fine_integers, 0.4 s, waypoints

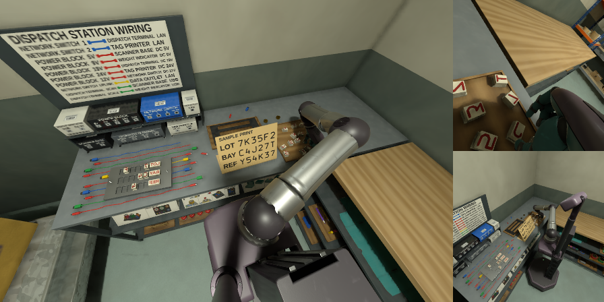R 358 -513 56, 0 0 -100, -90 -44 0, 25, tips 15 19 124, 15 75 126, 6 43 74, -10 40 66, -21 39 60. Base. Camera 10 128 772, 54 -18 -83, -32 -95 0
35754,-51319,5565,-26606,16677,-40,2486,1505,1916,12382,1542,7464,12576,609,4340,7407,-977,3996,6575,-2110,3887,5972,0,0,0

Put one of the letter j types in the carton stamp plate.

35912,-51209,3160,-26606,16677,-37,2510,1510,1925,12383,1536,7450,12577,651,4361,7420,-985,4018,6511,-2084,3883,5972,1,-17,1
